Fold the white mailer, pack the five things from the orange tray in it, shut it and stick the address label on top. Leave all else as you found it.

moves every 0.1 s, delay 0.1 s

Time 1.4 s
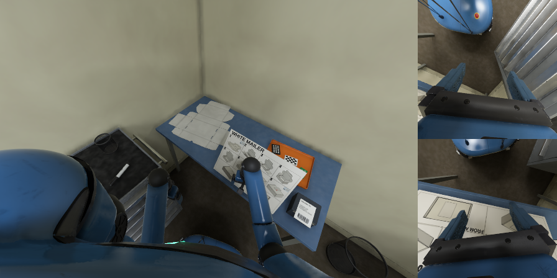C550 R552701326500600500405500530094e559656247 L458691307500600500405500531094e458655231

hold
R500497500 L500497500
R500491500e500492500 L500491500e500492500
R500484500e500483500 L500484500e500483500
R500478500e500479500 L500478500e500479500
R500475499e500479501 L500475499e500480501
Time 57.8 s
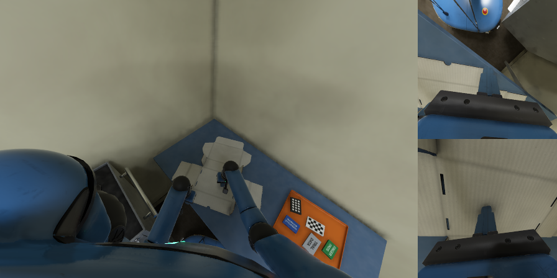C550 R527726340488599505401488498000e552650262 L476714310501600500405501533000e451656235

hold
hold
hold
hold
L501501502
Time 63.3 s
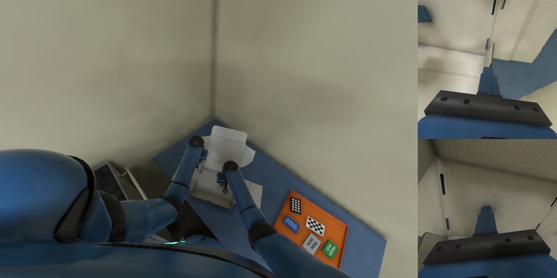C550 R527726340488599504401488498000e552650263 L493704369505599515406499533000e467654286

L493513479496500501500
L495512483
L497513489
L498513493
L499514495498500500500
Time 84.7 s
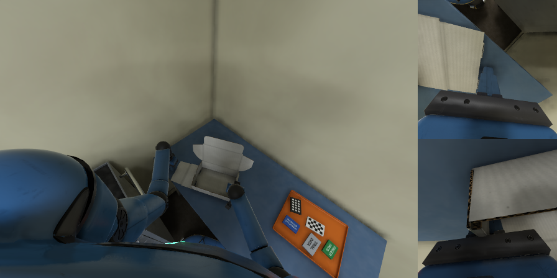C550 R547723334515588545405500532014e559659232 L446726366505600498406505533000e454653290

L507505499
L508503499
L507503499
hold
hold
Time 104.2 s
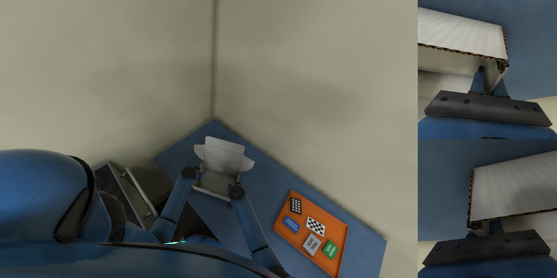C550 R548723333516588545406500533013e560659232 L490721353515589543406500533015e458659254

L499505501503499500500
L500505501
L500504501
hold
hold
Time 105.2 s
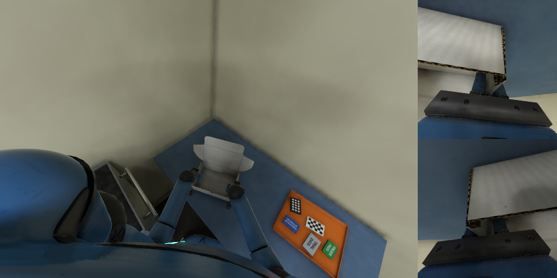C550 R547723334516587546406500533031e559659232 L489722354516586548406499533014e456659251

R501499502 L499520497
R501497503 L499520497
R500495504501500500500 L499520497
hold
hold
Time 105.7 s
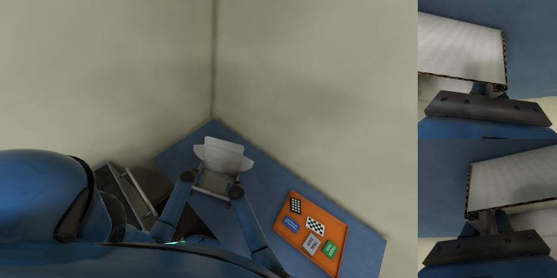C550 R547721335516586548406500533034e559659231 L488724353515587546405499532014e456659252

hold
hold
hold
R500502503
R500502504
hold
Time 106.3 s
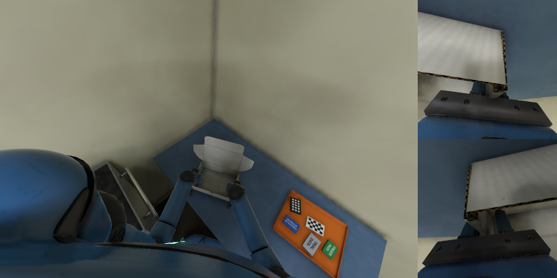C550 R547721335517586548406500533034e559659232 L489724353515587546405499532014e456659252

hold
L500505500501500499520
L501495501
L502492504503500499500
R500498499 L501493502
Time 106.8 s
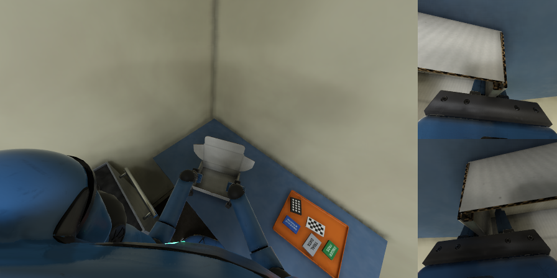C550 R547721334517586547406500533034e559659230 L489722352515588546405500532014e456659250

R500492498 L500490499
R500485499 L499484499
R500476499498500501500 L499476500498500500500
R500470498495500502500 L499470500495500502500
R501470497491500503500 L496469498491501503500
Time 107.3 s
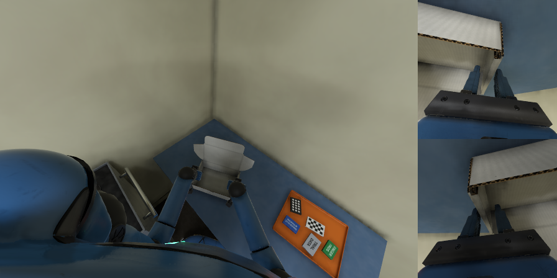C550 R547713334516588546406500533034e559659231 L489713353515588545405500532034e456659250

R505473494487500504507 L492472497488502503503
R514481491486503505500 L485480499488506501500
R523489488486506506515 L478486502490510499506
R528494487487508506500 L473490503492512497500
R531496487488508505507 L471493503493513496503
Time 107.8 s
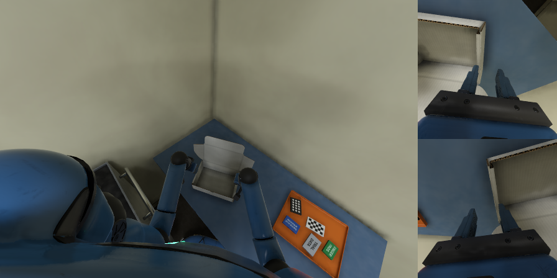C550 R554702329508597523408499538049e559658237 L480701352518595526410505543040e458659258

R532497486487508505500 L469494502493513496500
R529498485488508505504 L470493503493513496500
R518499485493506503500 L477495503495510497500
R507501482497504501509 L485497502497507498500
R505503472499504500500 L493498500
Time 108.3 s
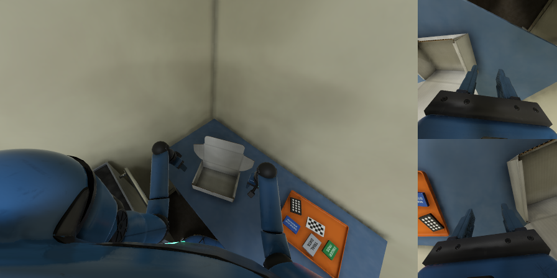C550 R568700320502600505414499550067e562657240 L466698353529595510422517561043e457658269

R508504463500504500503 L498499499499501500504
R518503461500505500500
R528502463499506500500
R535502468499506500500
R540502471499505500500 L500500501500500500497
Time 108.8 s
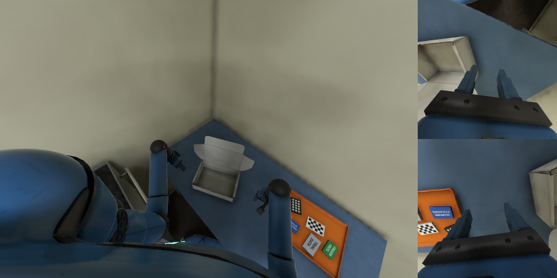C550 R578702302501600504419499558073e561659224 L465697354530595508424519562047e456658272

R542502472499505500500
R542502471499505500500 L500500500
R542501471499506500500 L500500499500500500507
R542501471499506499500
R543502472499505499500
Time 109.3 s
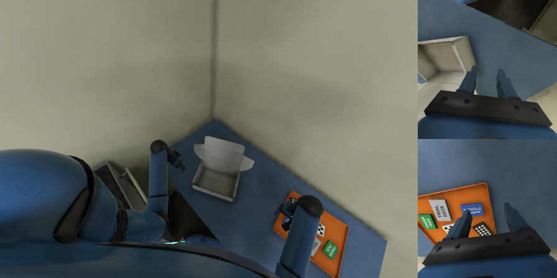C550 R601703285500600503426499567073e558659218 L465697354530595508424519562044e456658272

R543503472499505500500
R541505473499506500500
R538509474499506499500
R535514477498505499500
R530517480498505499500
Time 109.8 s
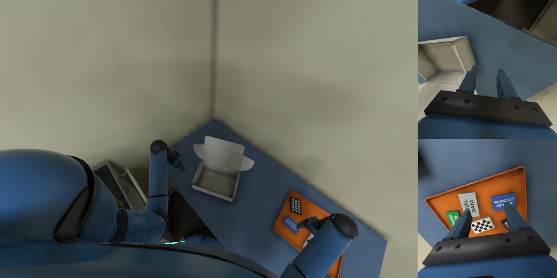C550 R622706269500600501433499574073e558659221 L465697354530595508424519562044e456658271

R522517486499504499500
R515515492
R508510496500501500500
R502505499
R500502500
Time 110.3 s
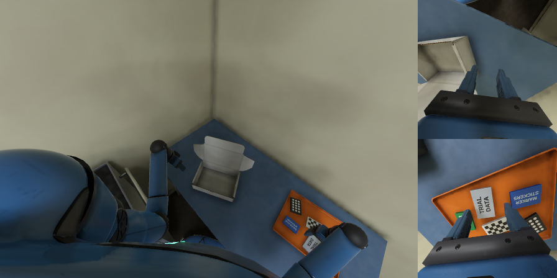C550 R631714264500600500437500578073e562659224 L464697354530595508424519562044e456658272

hold
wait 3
R501499499
L500499499
R500499499
hold
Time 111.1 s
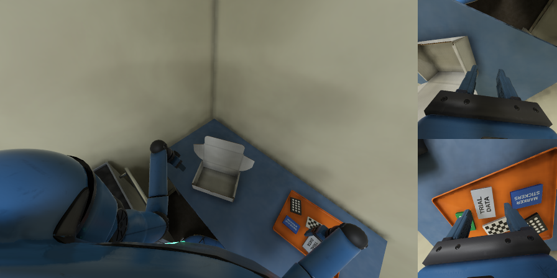C550 R631714264500600500437500578073e562659224 L465697353530595508424519562044e456658271

hold
hold
R500506495500501500500
R499513492
R499519494500501500500
R500523498
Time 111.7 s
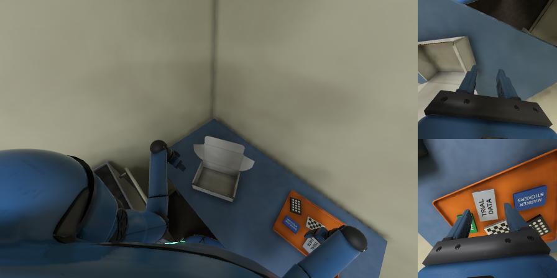C550 R631717262500600500438500578073e561659223 L465697353530595508424519562044e456658271

R500519500
R500512500
R500505500
R500501500
hold
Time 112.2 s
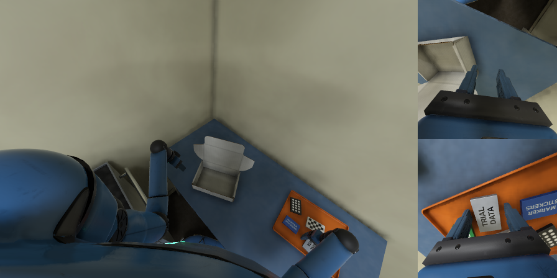C550 R631725261500600500438500578073e561659223 L465697353530595508424519562044e456658271

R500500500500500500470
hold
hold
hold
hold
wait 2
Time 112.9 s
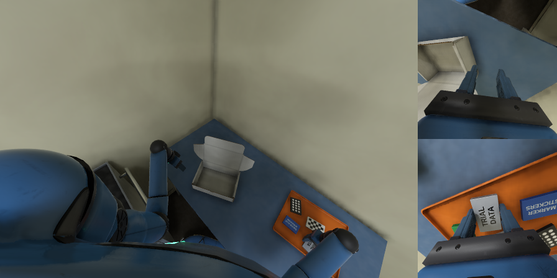C550 R631725261500600500438500578052e561659224 L465697353530595508424519562044e456658271

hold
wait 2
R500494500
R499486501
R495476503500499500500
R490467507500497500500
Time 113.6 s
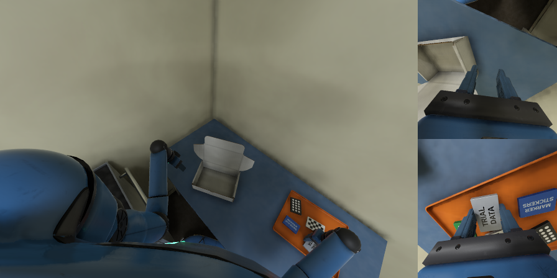C550 R631721262500600500438500578051e560659223 L464697353530595508424519562044e456658271

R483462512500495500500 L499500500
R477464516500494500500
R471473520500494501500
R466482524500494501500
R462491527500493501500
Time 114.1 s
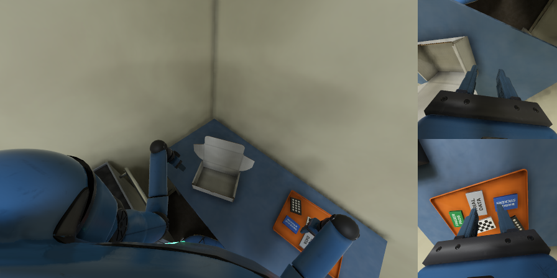C550 R619703270501600500431500572043e557659221 L464697353530595508424519562044e456658271

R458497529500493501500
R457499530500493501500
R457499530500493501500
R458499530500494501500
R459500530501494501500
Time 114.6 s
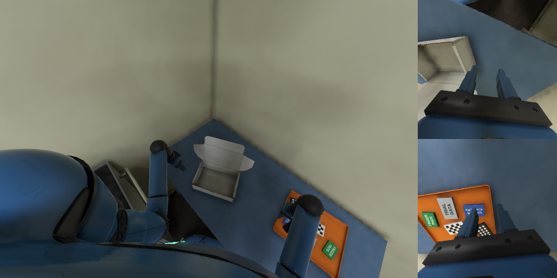C550 R596701287501600499422501562043e558659218 L464697353530595508424519562044e456658272

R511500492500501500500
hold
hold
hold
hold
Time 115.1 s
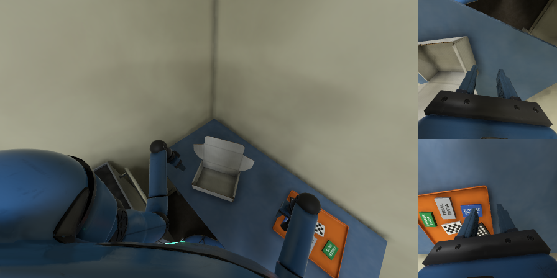C550 R596701286501600499422501562043e558659218 L464697354530595508424519562044e456658272

R505501498500501500503
R512501493500502500514
R522502486500502500500
R531503480500503500525
R536504477500504500500
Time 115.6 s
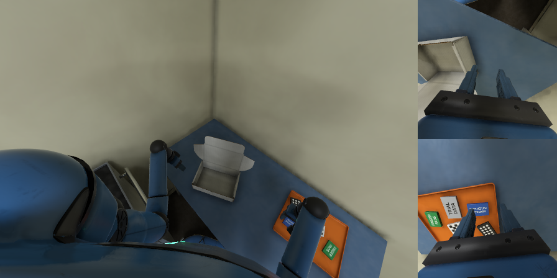C550 R603702281500600499423501564062e557659218 L464697353530595508424519562044e456658271

R537504477500505500505
R535508477500505500500
R532512477500504499500
R529515480500504499500
R525517484500504500500
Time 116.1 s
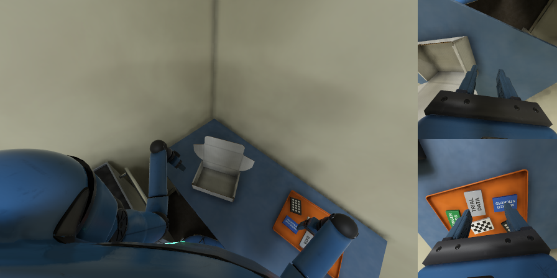C550 R622707269500600500429500570073e558659221 L464697353530595508424519562044e456658271

R518516488500503500500
R511513493499502499500
R505508497
R502504499
hold
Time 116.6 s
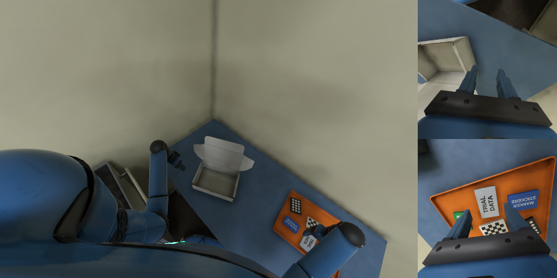C550 R629714264500600500432500573073e561659224 L464697353530595508424519562044e456658271

hold
hold
R498507500500499500495
R497515501
R498520501
R500522500501500500500
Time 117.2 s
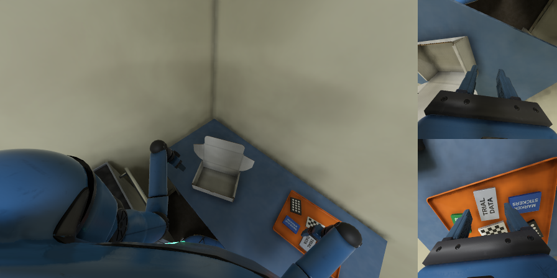C550 R629717265500600500431500573068e560659223 L464697353530595508424519562044e456658271

R500518500
R500511500
R500505500
hold
hold
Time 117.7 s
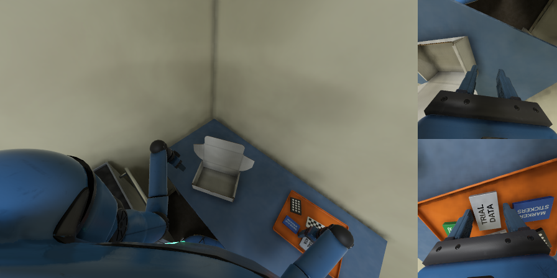C550 R629725265500600500431500573068e560659223 L464697353530595508424519562044e456658271

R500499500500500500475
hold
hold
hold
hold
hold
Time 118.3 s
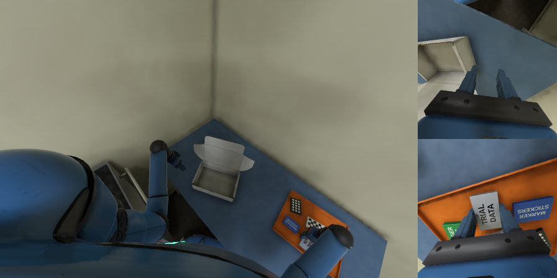C550 R629725265500600500431500573051e561659223 L464697353530595508424519562044e456658271

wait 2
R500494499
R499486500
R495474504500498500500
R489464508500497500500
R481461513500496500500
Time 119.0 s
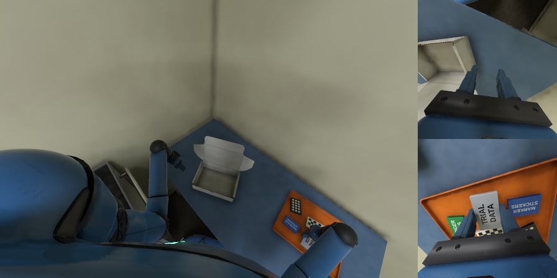C550 R627717266500600501430500571051e560659223 L464697353530595508424519562044e456658271

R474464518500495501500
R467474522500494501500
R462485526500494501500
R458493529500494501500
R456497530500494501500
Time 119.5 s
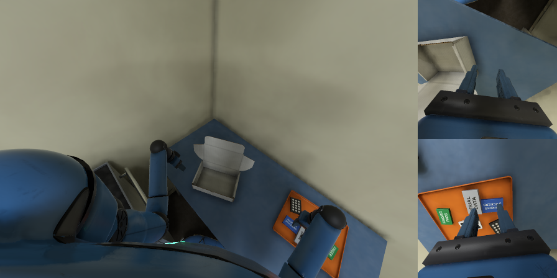C550 R610702278501600500423500564043e557659220 L464697353530595508424519562044e456658271

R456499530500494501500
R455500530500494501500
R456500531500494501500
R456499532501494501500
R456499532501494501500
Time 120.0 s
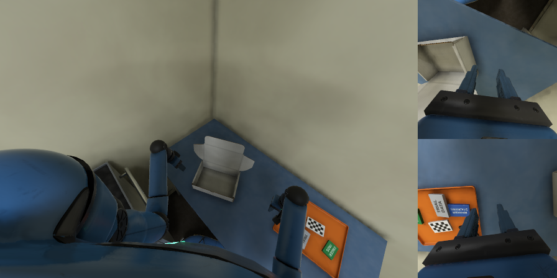C550 R586701295501600500416501555043e560659221 L464697353530595508424519562044e456658271

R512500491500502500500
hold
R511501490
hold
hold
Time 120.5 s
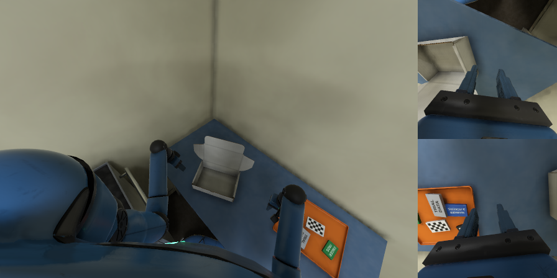C550 R586701295500600500416500555043e560659221 L464697354530595508424519562044e456658272

R502501500499497500505
R505501499499494500508
R510501498500489500500
R515501496500485500515
R517501495500483500500
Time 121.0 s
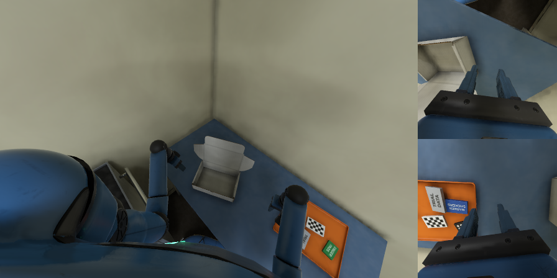C550 R590702294500600499410501544052e560659221 L464697353530595508424519562044e456658271

R517502496500482500506
R516502497500482500500
R516501497500482500506
R516501496500482499500
R516502496500482499503
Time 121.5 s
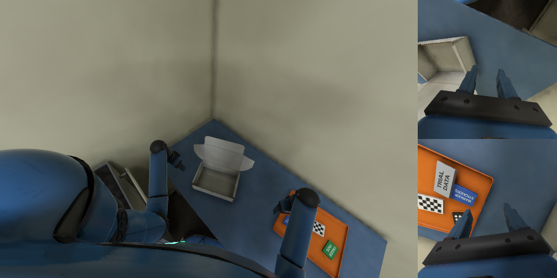C550 R599702292500600500401500510070e561659223 L464697353530595508424519562044e456658271

R515503495500482500500
R513505494500482500500
R511506494500482500500
R511507494500482500500
R510507494500482500500
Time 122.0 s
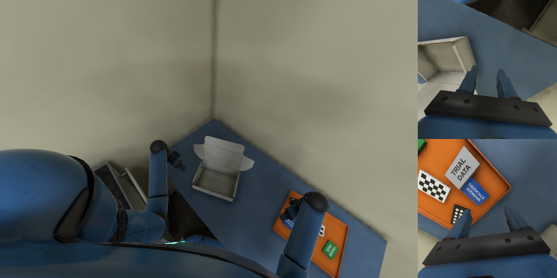C550 R607705289500600500403500475073e561659224 L464697353530595508424519562044e456658271

R510507493500482499500
R510507493500482499500
R510507493500482500500
R510507494500482500500
R510507495500483500500
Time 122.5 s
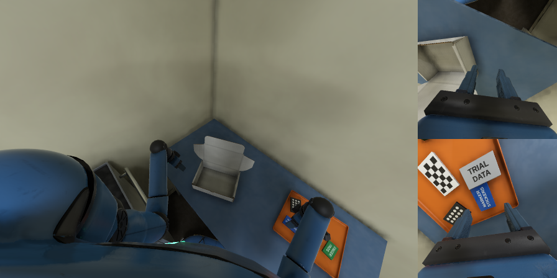C550 R612709285500600500418500443073e561659224 L464697353530595508424519562044e456658271

R507508495500487500500
R505508496500491500500
R502507498
R501505500500499499500
hold
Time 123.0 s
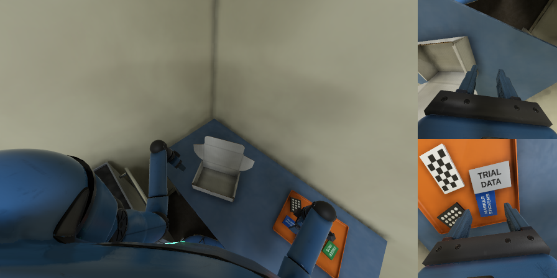C550 R615714284500600500430500429073e561659224 L464697353530595508424519562044e456658271

hold
hold
R499508501500501500497
R499517503
R500521502500501501507
R500522501
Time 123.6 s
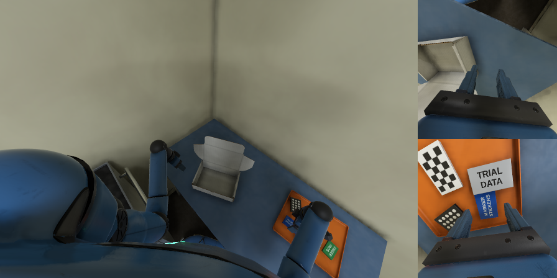C550 R615718284501600500429500429073e562659224 L464697353530595508424519562044e456658272

R500517500
R500511500
R500505500
hold
hold
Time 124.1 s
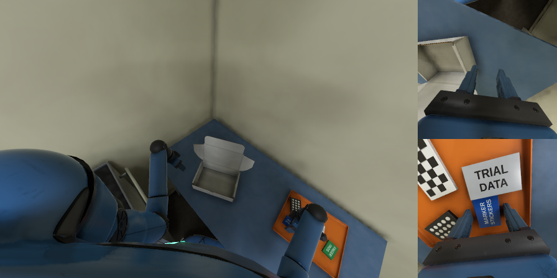C550 R615726285500600500429500430070e562659225 L464697353530595508424519562044e456658272

R500501500500500500460
R500501500500500500460
R500501499500500500460
hold
R500501500500500500460
R500501501500500500460
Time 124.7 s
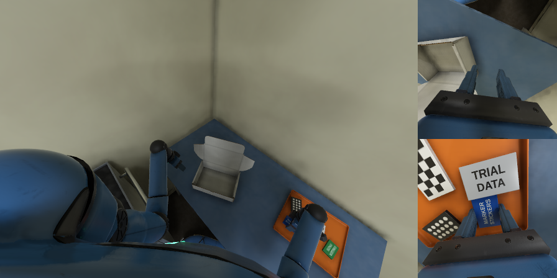C550 R615726285500600500429500430049e562659225 L465697353530595508424519562044e457658272

R500501501500500500490
R500501500500500500490
R500501500500500500490
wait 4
R499499502
R498497503
R495494505
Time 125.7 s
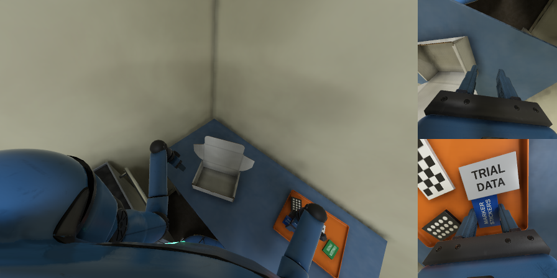C550 R615725285500600500429500430048e562659225 L464697353530595508424519562044e456658272

R494491506
R495484504
R498476502
R499476501
R500481500
